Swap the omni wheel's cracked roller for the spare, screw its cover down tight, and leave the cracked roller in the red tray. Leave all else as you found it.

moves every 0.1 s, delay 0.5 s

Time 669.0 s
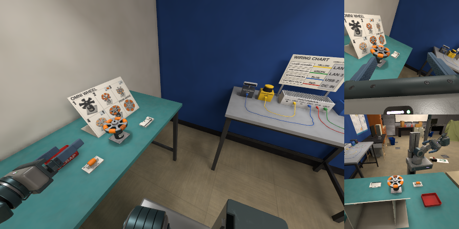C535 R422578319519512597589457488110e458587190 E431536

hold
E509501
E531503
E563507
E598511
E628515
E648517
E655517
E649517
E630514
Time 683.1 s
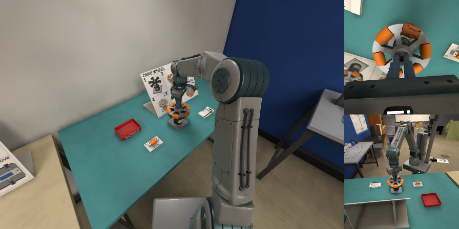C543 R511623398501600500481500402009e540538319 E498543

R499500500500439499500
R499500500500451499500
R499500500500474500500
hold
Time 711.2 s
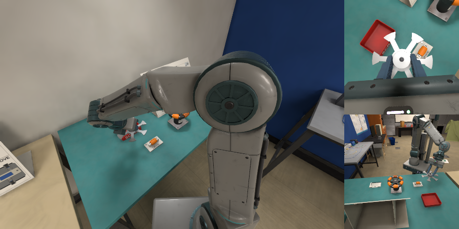C542 R451616347508586551599500484037e521526293 E498543

R498553498
R499542498
R500529499
R500514500
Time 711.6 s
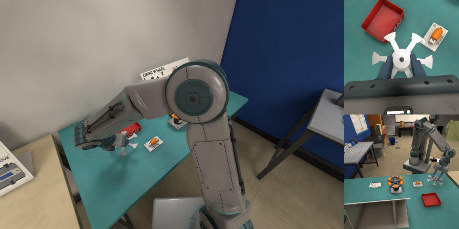C542 R443635341509586551599499484037e510533303 E498543

hold
hold
R500500500500500500500
hold
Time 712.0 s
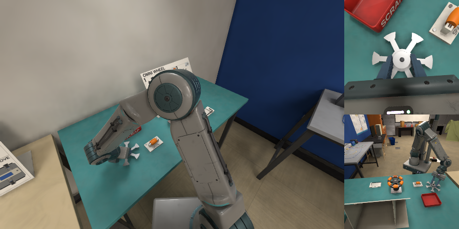C543 R443652340508586551599500485037e502540311 E498543

hold
hold
hold
hold
hold
hold
R500500500500500500515
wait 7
R502484501499501501500
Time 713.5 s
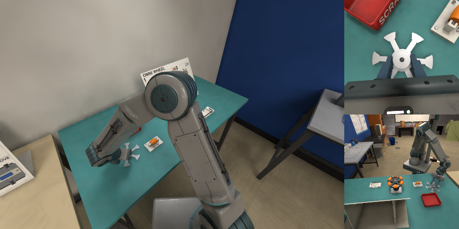C542 R443653340508585552599500485037e501541311 E498543

R505467502499502503500
R510452505499504507500
R515449507499506509500
R518449510498507511500
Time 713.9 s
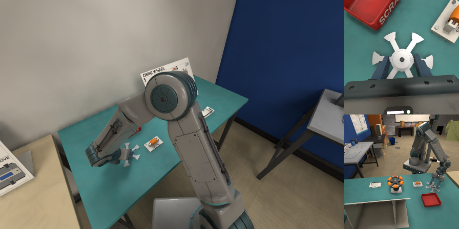C542 R443653340508585552599500485052e501541311 E498543

R523452512497508512500
R531461517497508513500
R539471522497508512497
R544483525497507511500
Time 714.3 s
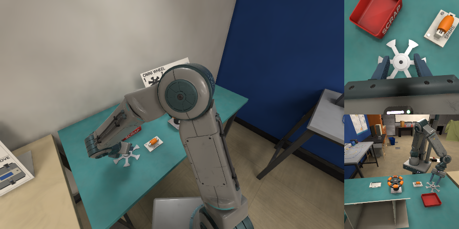C542 R446637342504587550598508480052e513532302 E498543

R547493527496507510500
R549498527496507510500
R550499528497507509496
R549499527497506509500
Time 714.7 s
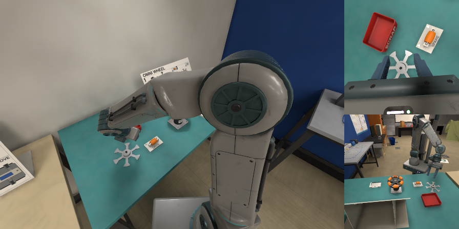C542 R457621349494588547592523469049e527523285 E498543

R549499527497506509500
R549499527496506509500
R549499527496506509497
R549500527496506509500
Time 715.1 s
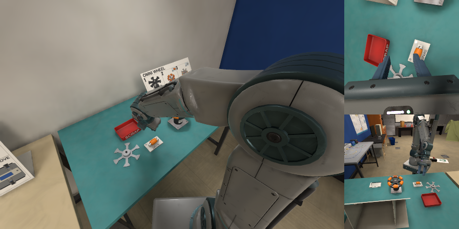C542 R477619360486589543584534458045e532521274 E498543

R549501527496506509500
R548505526496507509500
R546510525495507509500
R538516521496506508500
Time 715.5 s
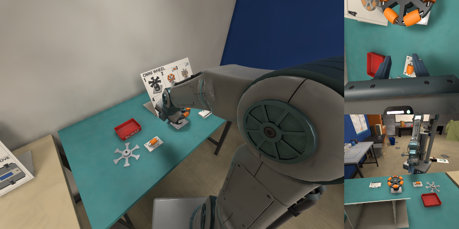C542 R496618371478589540575542449042e534521275 E498543

R528518516497504506500e523507525
R515513508498502503500
hold
hold
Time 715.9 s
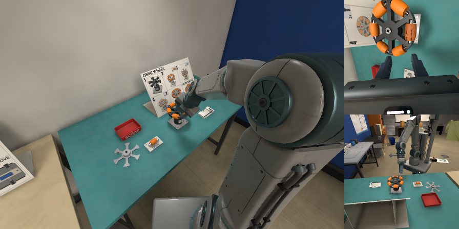C542 R515620381470588538564548440042e541523284 E498543

hold
hold
R495506503501500500494
R490512506
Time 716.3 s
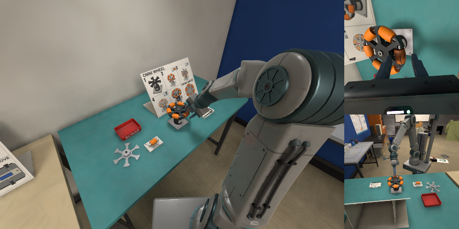C543 R523625385466587536559549436042e547525291 E498543

R490515507
R494511506
R497506503
R499502501
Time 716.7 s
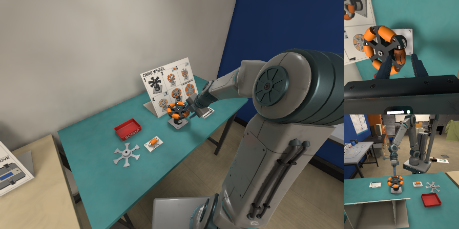C542 R522626386466587536559550436036e547525291 E498543

hold
R500500499500500500464
R500500500
hold
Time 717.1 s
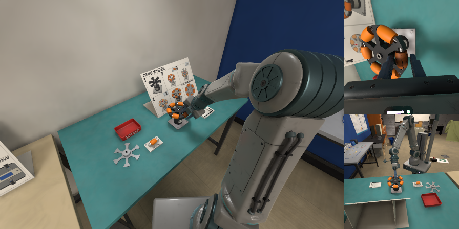C542 R519630388466587537559550437036e548527296 E498543

hold
hold
hold
R500494500
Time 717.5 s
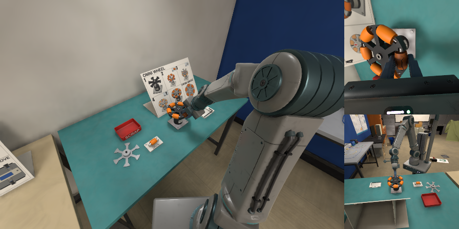C542 R519631388466587537559550437026e548527296 E498543

R500486500
R497475499
R491468499
R473473498
R455483497
R442494497499499500500
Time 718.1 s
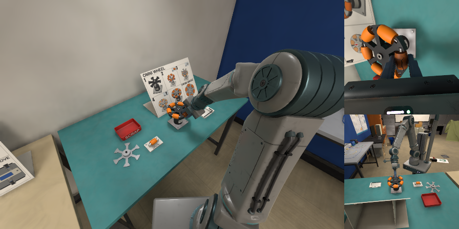C543 R519628388466587537559550437026e548526294 E498543

R440498497
R441501497
R441502497
R441505496
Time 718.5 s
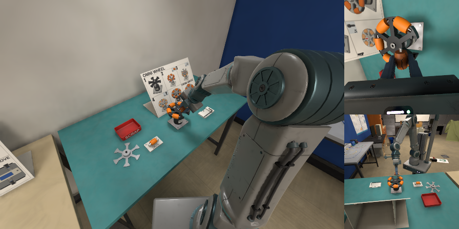C542 R510618387467587537559550436026e542524289 E498543

R442510497
R444515497500499500500
R445519497
R446522497499500500500
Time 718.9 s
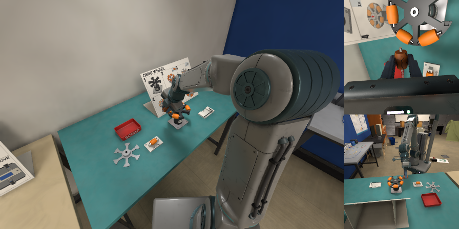C542 R486618386467587536560549436026e537525294 E498543

R446524497
R447525497500500500500
R448524496500499500500
R453521497
